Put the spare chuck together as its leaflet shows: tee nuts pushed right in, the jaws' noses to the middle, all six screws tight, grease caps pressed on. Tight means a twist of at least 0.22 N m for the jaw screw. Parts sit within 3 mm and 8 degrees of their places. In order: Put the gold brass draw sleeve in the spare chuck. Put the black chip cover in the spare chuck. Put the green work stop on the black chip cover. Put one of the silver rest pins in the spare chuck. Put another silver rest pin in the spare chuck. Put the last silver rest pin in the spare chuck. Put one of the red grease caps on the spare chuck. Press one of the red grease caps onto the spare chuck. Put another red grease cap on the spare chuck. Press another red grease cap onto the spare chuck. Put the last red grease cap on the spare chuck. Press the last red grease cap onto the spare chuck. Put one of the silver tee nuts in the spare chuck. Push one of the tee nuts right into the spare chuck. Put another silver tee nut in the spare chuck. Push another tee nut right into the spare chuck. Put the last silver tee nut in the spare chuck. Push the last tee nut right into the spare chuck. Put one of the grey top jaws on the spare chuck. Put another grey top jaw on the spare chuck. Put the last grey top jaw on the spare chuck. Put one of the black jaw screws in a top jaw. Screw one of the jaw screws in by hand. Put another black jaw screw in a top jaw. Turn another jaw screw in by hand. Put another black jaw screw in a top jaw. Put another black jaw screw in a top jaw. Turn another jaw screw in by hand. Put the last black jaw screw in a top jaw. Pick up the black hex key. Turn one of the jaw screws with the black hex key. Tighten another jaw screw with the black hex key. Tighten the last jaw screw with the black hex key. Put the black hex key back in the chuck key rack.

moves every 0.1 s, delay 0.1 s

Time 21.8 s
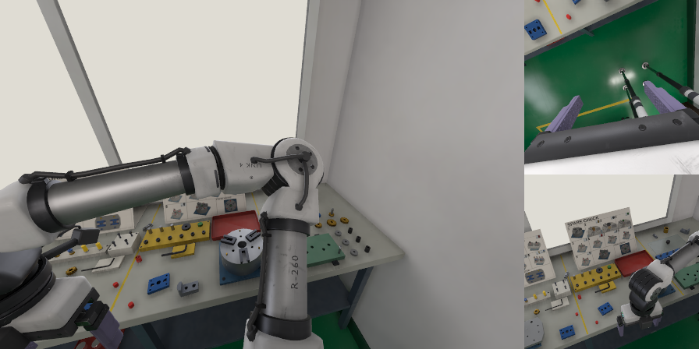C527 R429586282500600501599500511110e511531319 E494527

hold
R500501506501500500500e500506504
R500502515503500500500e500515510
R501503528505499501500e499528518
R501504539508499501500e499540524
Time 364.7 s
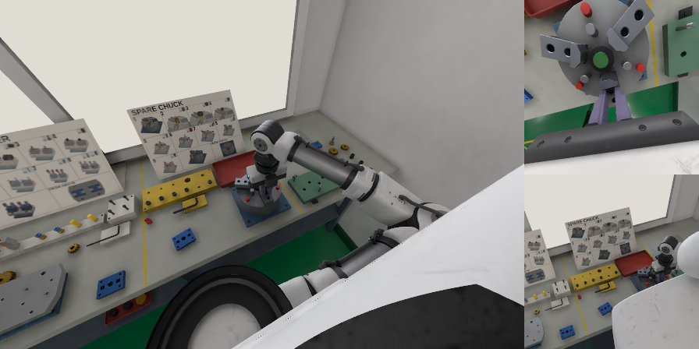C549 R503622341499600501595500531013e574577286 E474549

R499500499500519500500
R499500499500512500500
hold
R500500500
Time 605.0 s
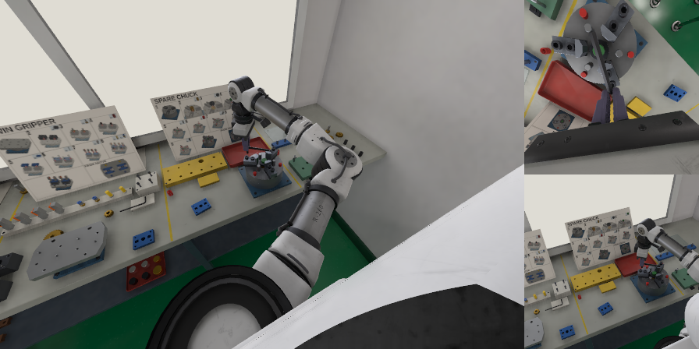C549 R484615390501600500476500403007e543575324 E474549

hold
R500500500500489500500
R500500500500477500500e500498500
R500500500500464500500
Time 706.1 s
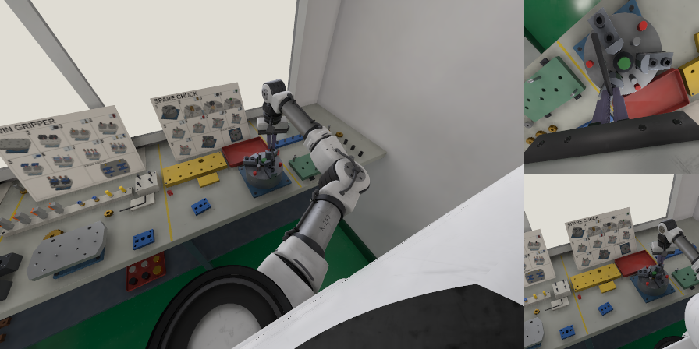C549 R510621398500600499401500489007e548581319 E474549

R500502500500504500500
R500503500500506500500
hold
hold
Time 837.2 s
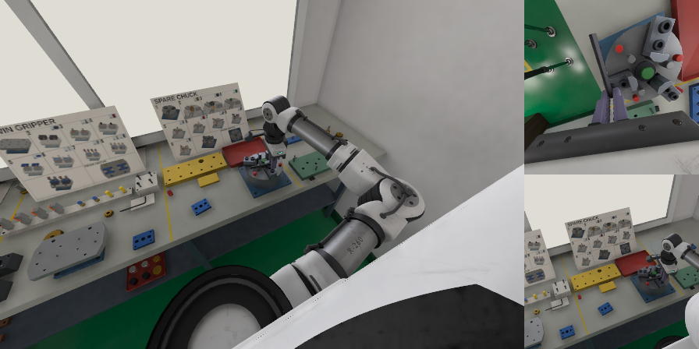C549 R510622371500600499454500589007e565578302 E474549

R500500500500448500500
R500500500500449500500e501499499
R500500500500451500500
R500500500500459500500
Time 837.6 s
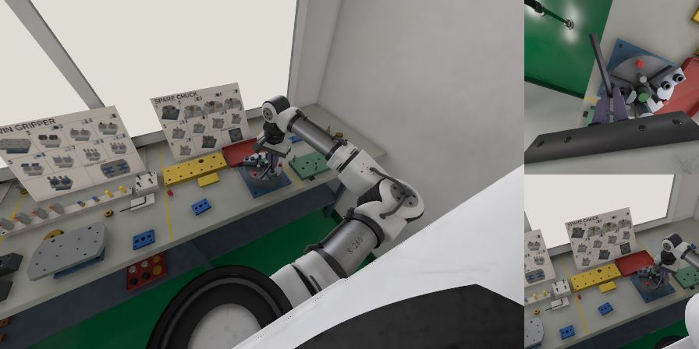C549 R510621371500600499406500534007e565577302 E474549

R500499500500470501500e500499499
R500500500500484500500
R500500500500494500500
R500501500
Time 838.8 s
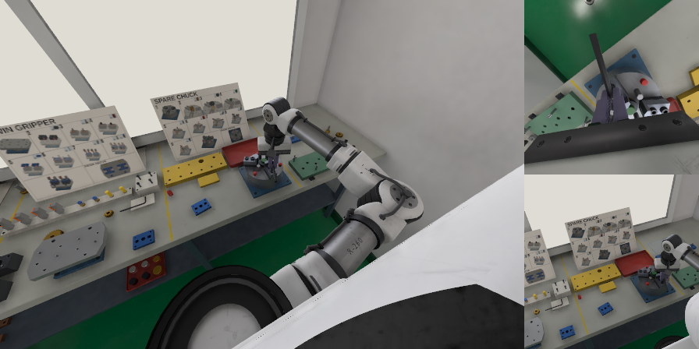C549 R510623371500600499400500494007e565579301 E474549

R500502500500507500500
R500502500500507500500
hold
hold
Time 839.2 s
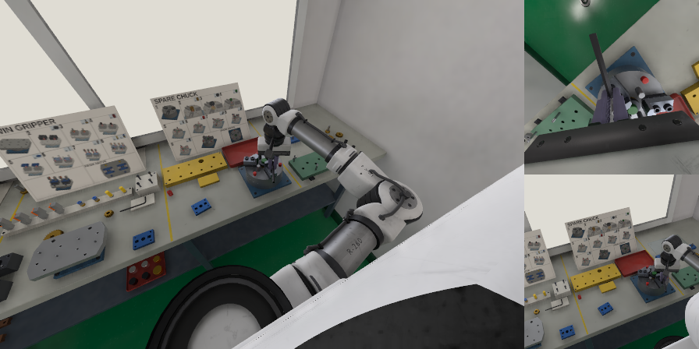C549 R510624371500600499400500504007e565580301 E474549

hold
R500501500
R500502500
hold
hold
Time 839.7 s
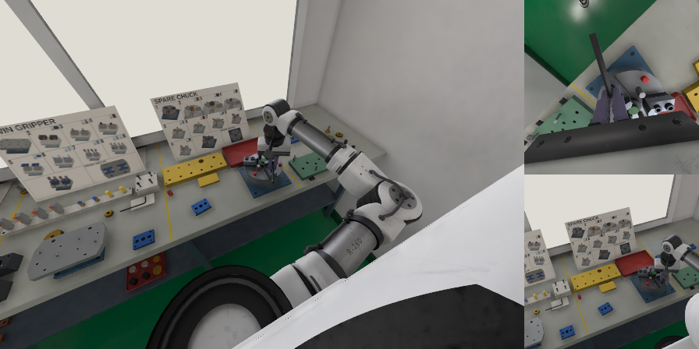C549 R510624371500600499400500504007e566580301 E474549

hold
R500500499500510500500
R500500499500521500500e500498500
R500500499499533500500
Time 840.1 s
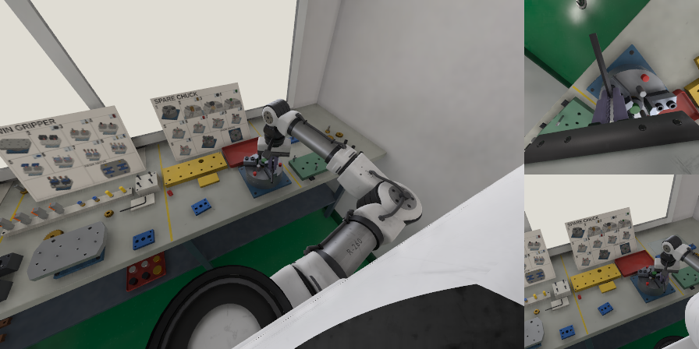C549 R510624371500600500403500524007e566580301 E474549

R500500499499542500500
R499500499499547500500e500499501
R499500499500548500500
R499500499500548500500
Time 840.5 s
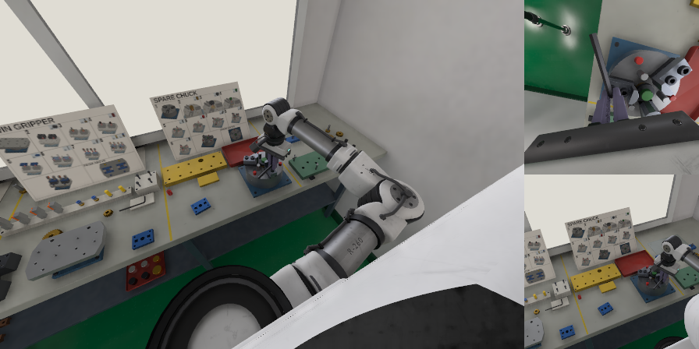C549 R510622371500600500432500574007e566577301 E474549

R500499500499548500500e500499500
R499499500499548501500
R499499500500548500500
R499500500500548500500e500501500
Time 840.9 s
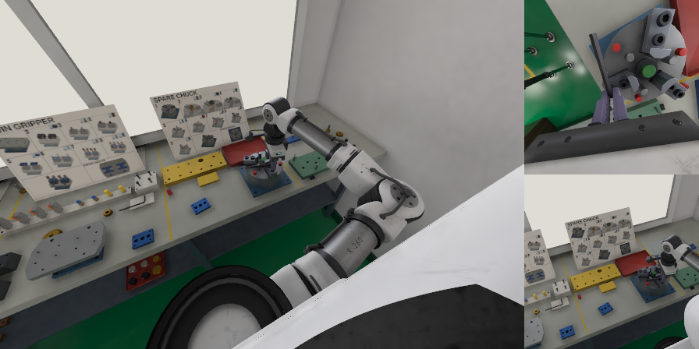C549 R510623371500600500496500600007e565579302 E474549

R499500500500546500500
R499500500500538501500
R499500500500528501500
R499500500500516501500e501498499
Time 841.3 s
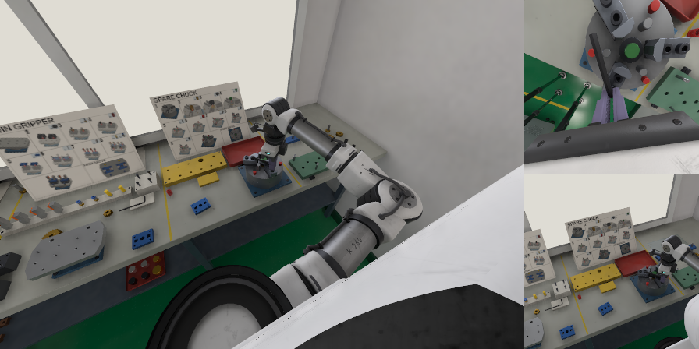C549 R510623372499600500549500587007e565579302 E474549

hold
hold
hold
R499502500500508500500
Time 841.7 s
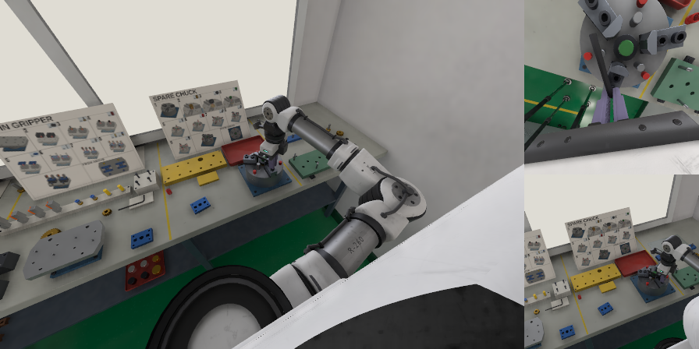C549 R510621372499600500555500584007e565577301 E474549

R499502500500518500500
R499502500500530500500
R499502500500538501500e501500499
R499502500500542501500
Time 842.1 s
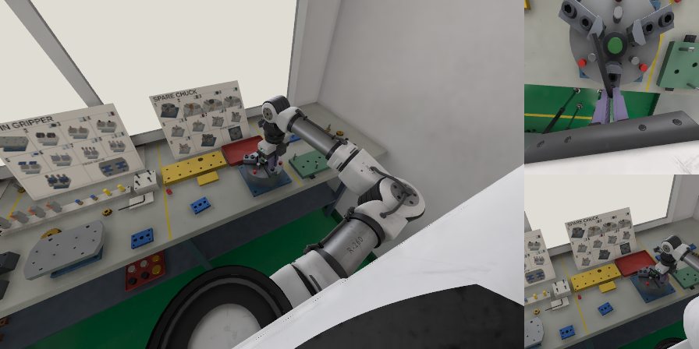C549 R510621372500600500582500557007e565577302 E474549

R500502500500543500500
R500502500500544500500e501500499
R500502500501544500500
R499502500500544500500
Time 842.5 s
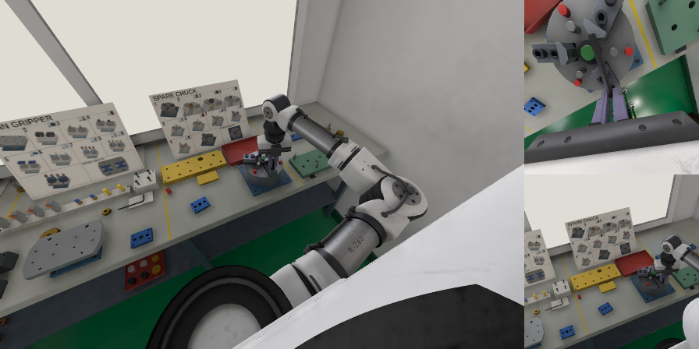C549 R510621372500600501600500499007e566576301 E474549

R499502500500542500500e500500500
R500502500500535500500
R500502500500526500500
R500502500500515501500
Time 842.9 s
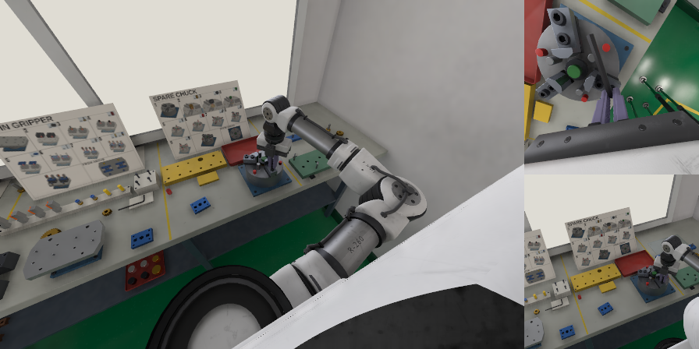C549 R511621372501600500587500451007e565577302 E474549

hold
hold
R500502500501508500500
R500502500501516500500
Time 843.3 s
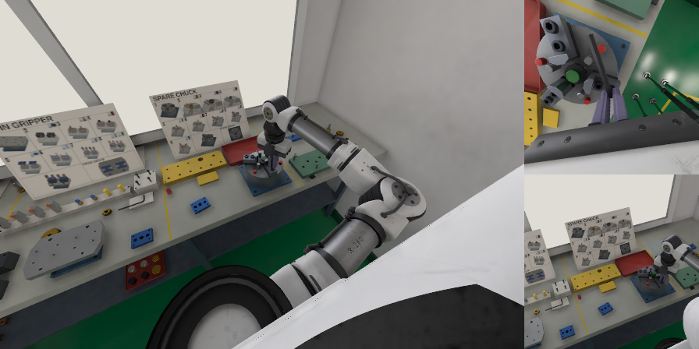C549 R511621372500600500583500444008e565577301 E474549

R500502500500525500500e501498499
R500502500500532500500
R500502500500536500500
R500502500500536500500e501501499
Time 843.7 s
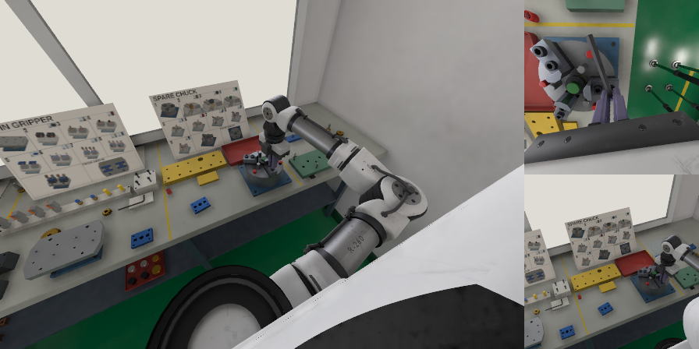C549 R511621372501600500553499415008e565576302 E474549

R500502500501530501500
R500502500501523501500
R500502500501513500500
hold
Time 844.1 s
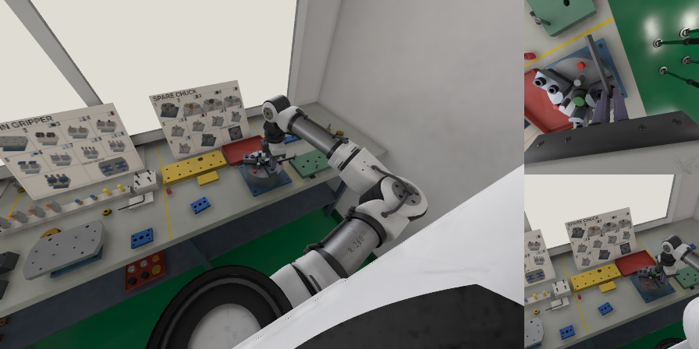C549 R511621372501600500524500403008e565576301 E474549

hold
R500502500500496501500
R500502500500490501500
R500502500500488500500e501499499
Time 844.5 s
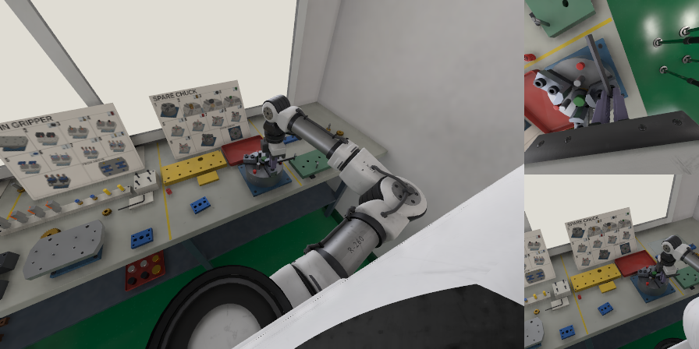C549 R511621372500600500529500404008e565577301 E474549

R500503500500488500500
R500503500500491500500
R500503500500494500500
hold
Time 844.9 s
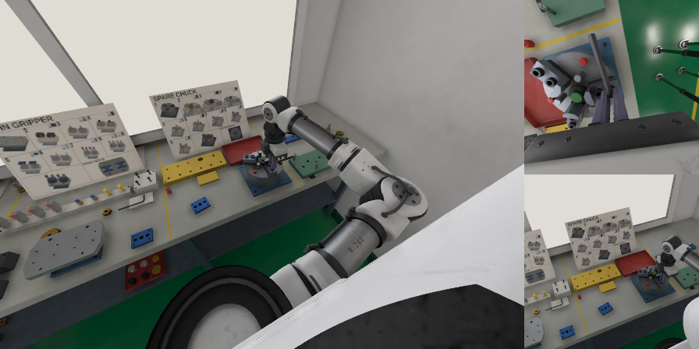C549 R511622372501600500541500409007e566576301 E474549

hold
R499503500500499500514
R499503500500499500505
R499502500
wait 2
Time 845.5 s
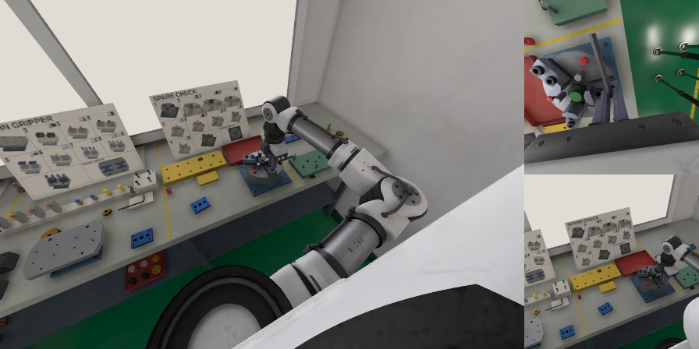C549 R511622372501600500542500409013e565577301 E474549

hold
hold
hold
hold
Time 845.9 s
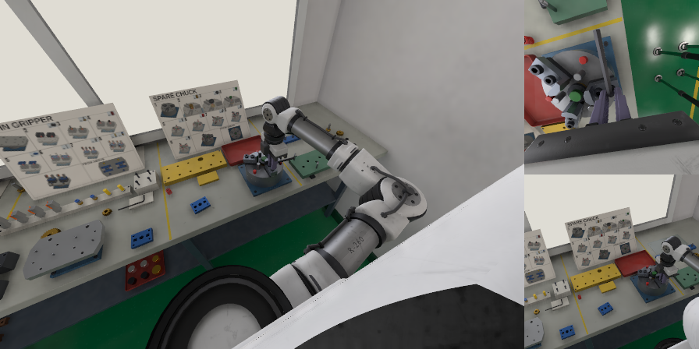C549 R511622372501600500543500410012e566577301 E474549

hold
R501499500
R500498500
R500498500
hold
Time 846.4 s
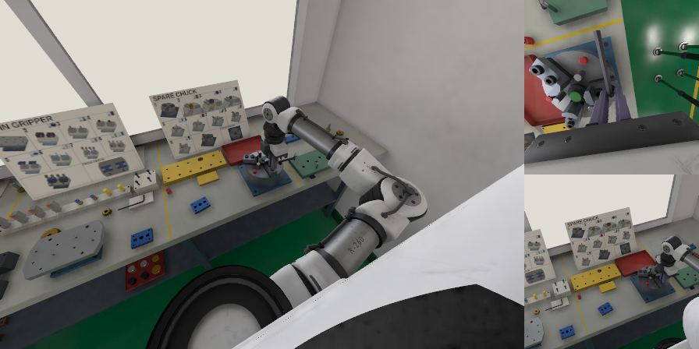C549 R511622372501600500543500410012e566576301 E474549

hold
hold
hold
R501499501499500502500
R501497501499500503500
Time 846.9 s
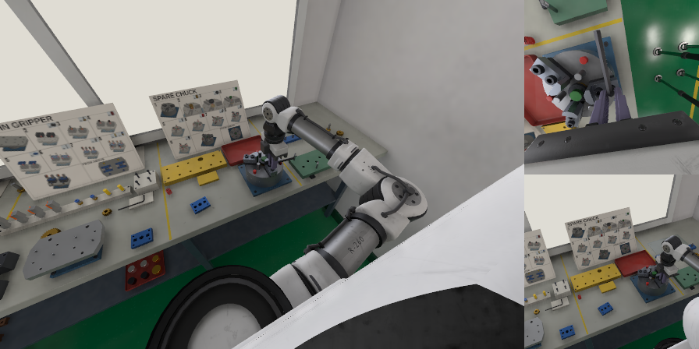C549 R511621372500600500543500410012e566577301 E474549

R501496500498500504500
R501496500498500504500
hold
hold
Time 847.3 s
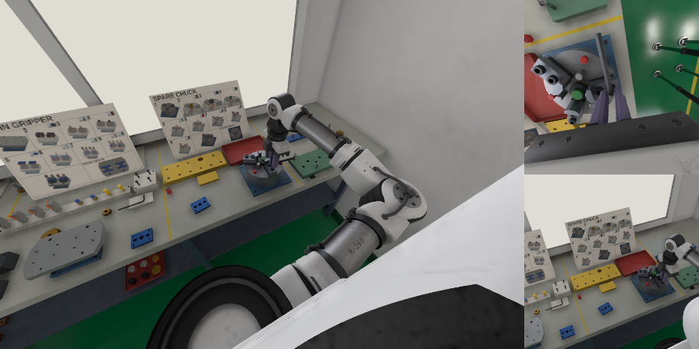C549 R511620372495600498543500410012e566577301 E474549

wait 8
R500500500500500500488
hold
hold
hold
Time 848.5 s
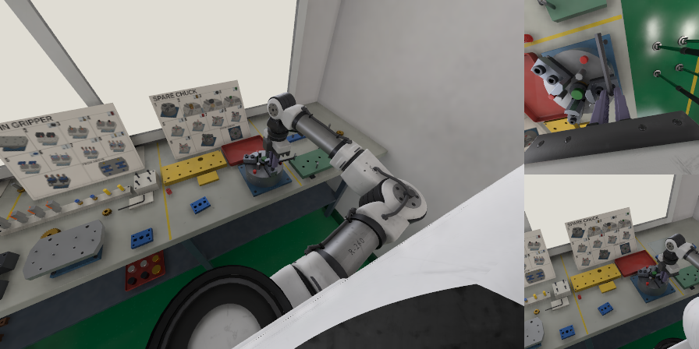C549 R511620372495600498543500410008e566577301 E474549

hold
hold
R500498500501500499500
R500496500501500497500
R500493500502500496500
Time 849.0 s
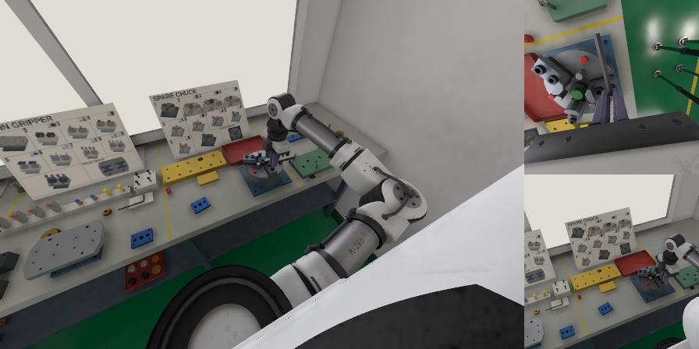C549 R511619372497600499543500409007e566577301 E474549

R499492500502498496500
R499493501501492497500
R499495504500486499500e497494503
R498498507500483500500
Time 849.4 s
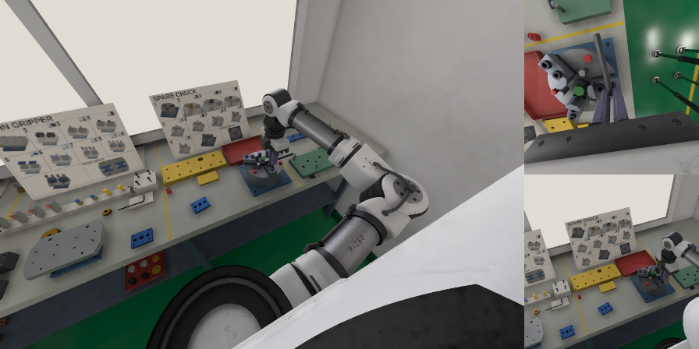C549 R511615373501600500552500415007e565573302 E474549

R496500508500482500500
R495500510500481500500
R495501509500481500500e495499507
R496502507501481500500
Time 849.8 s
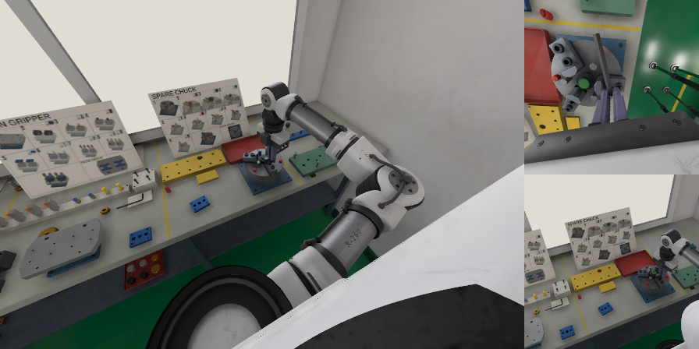C549 R509615376500600500573500432007e562573305 E474549

R497502505501482500500
R499504502500484500500
R500501501500487500500
R500501500500493500500
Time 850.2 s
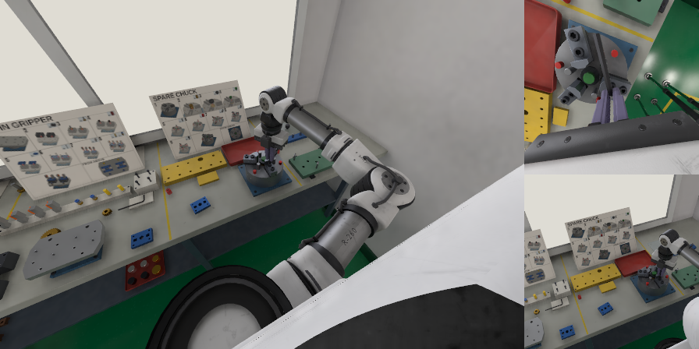C549 R508618378500600501587500451007e562575306 E474549

hold
hold
R500501500500498500500
R500502499500496500500
R500503499
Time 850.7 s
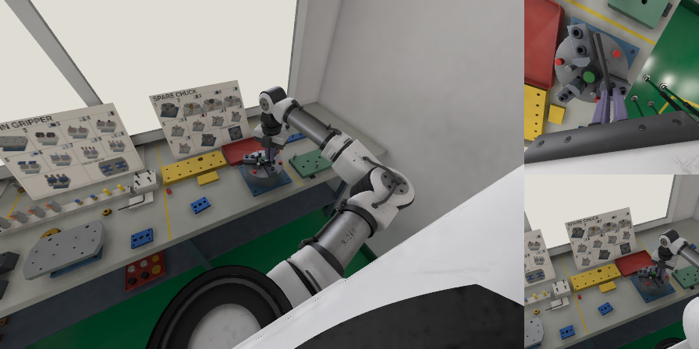C549 R508618378500600501589500454007e562575306 E474549

hold
R500502500500504500500
R500502500500507500500e500497500
R500502500500508500500
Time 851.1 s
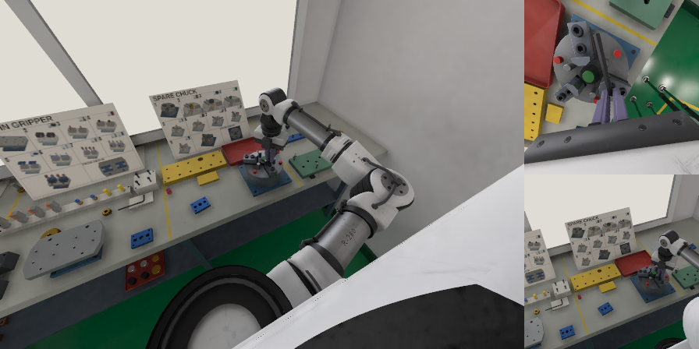C549 R508619378500600501588500452007e562575306 E474549

R500501500500507500500
R500501500500505500500
hold
hold
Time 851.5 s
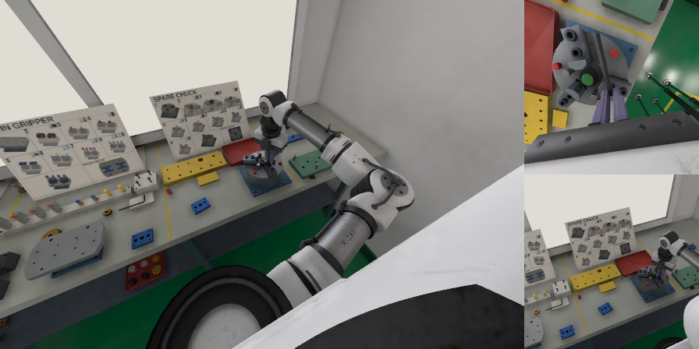C549 R508620378500600501583500445007e562576306 E474549

R500501500
R500502500
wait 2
R500502500500504500500
R500502500500508500500
R500502500500509500500
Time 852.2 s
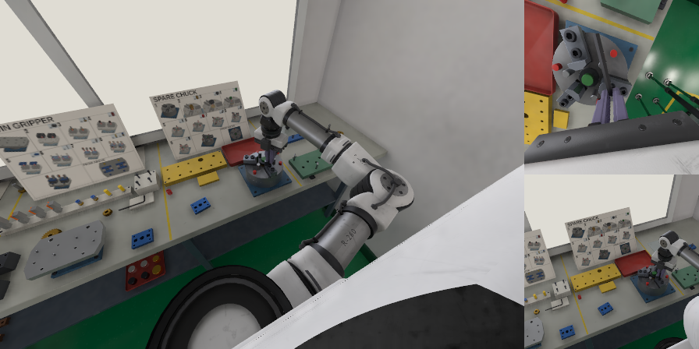C549 R508620378500600501582500442007e562576306 E474549

R500502500499509500500
R499502500499507500500
hold
hold
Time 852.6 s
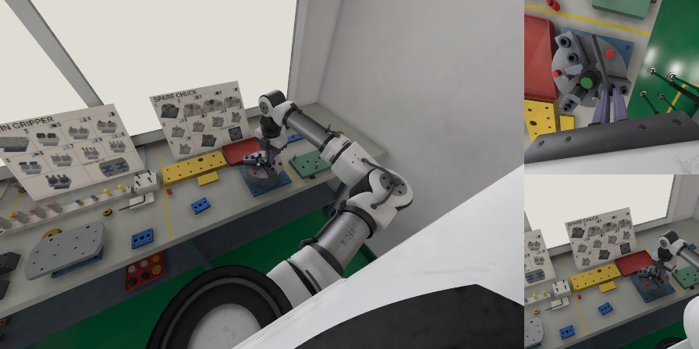C549 R508620378501600500576499435007e562576307 E474549

R500502500500504501500
R500502500500507501500
R500502500500508501500
R499502500500507501500
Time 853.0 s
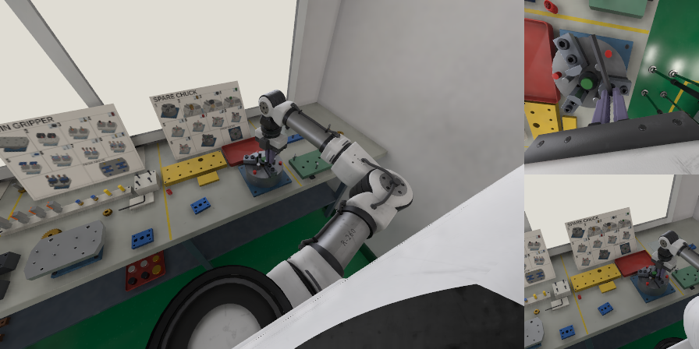C549 R508620378501600501572500431007e562576307 E474549

R499502500500505500500
R499502500500503500500
hold
hold
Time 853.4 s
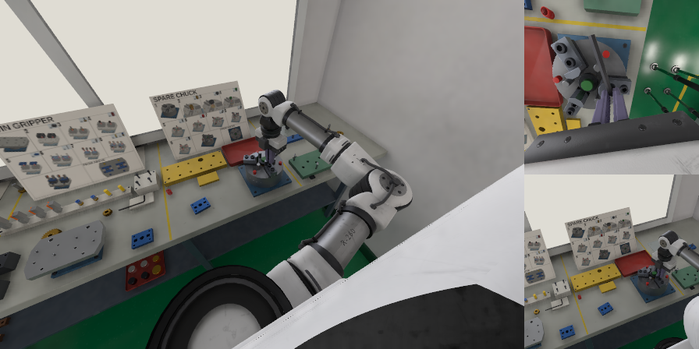C549 R508620378501600501568500427007e562576307 E474549

R500502500500504501500
R500502500500507501500e501498498
R500502500500508501500
R500502500500508501500
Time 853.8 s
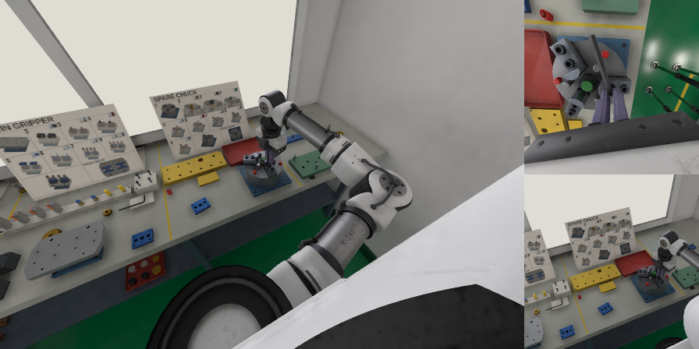C549 R508622378501600501565500424007e562577306 E474549

hold
hold
hold
R500500500500500500500
R500500500500498500500
